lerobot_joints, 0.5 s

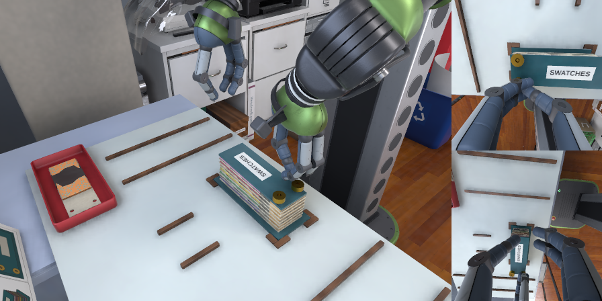R joints -37 -2 95 -20 -57 -147, 443 15 185, 0 0 -100, -98 -18 0, 20, tips 0 -19 146, 12 18 146, -12 18 146. L joints 8 0 80 38 -89 75, 438 205 107, 0 2 -100, -6 -100 -2, 0, tips 0 0 143, 12 2 144, -12 -3 146. Torso joints 815. Base. Camera 748 465 446, -46 -66 -60, -81 59 -3
{"right_j1.pos": -37.4, "right_j2.pos": -2.3, "right_j3.pos": 94.9, "right_j4.pos": -20.4, "right_j5.pos": -57.3, "right_j6.pos": -147.3, "right_grip.pos": 16, "right_thumb_x.pos": 0.0, "right_thumb_y.pos": -19.0, "right_thumb_z.pos": 145.8, "right_index_x.pos": 11.5, "right_index_y.pos": 18.1, "right_index_z.pos": 146.4, "right_middle_x.pos": -11.5, "right_middle_y.pos": 18.0, "right_middle_z.pos": 146.1, "left_j1.pos": 7.8, "left_j2.pos": -0.5, "left_j3.pos": 80.1, "left_j4.pos": 37.8, "left_j5.pos": -89.1, "left_j6.pos": 74.7, "left_grip.pos": 0, "left_thumb_x.pos": 0.0, "left_thumb_y.pos": 0.0, "left_thumb_z.pos": 143.2, "left_index_x.pos": 11.5, "left_index_y.pos": 2.0, "left_index_z.pos": 144.0, "left_middle_x.pos": -11.5, "left_middle_y.pos": -2.6, "left_middle_z.pos": 145.8, "t1.pos": 814.9, "forward.pos": 0.0, "left.pos": 0.0, "turn_left.pos": 0.0}

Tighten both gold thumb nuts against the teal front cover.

{"right_j1.pos": -37.4, "right_j2.pos": -2.2, "right_j3.pos": 94.8, "right_j4.pos": -20.4, "right_j5.pos": -57.3, "right_j6.pos": -147.3, "right_grip.pos": 16, "right_thumb_x.pos": 0.0, "right_thumb_y.pos": -19.5, "right_thumb_z.pos": 145.8, "right_index_x.pos": 11.5, "right_index_y.pos": 18.1, "right_index_z.pos": 147.1, "right_middle_x.pos": -11.5, "right_middle_y.pos": 18.4, "right_middle_z.pos": 146.2, "left_j1.pos": 7.9, "left_j2.pos": -1.2, "left_j3.pos": 84.7, "left_j4.pos": 37.8, "left_j5.pos": -92.3, "left_j6.pos": 77.0, "left_grip.pos": 0, "left_thumb_x.pos": 0.0, "left_thumb_y.pos": 1.4, "left_thumb_z.pos": 144.0, "left_index_x.pos": 11.5, "left_index_y.pos": -1.0, "left_index_z.pos": 145.1, "left_middle_x.pos": -11.5, "left_middle_y.pos": -1.6, "left_middle_z.pos": 145.6, "t1.pos": 814.9, "forward.pos": -0.1, "left.pos": 0.0, "turn_left.pos": 0.0}
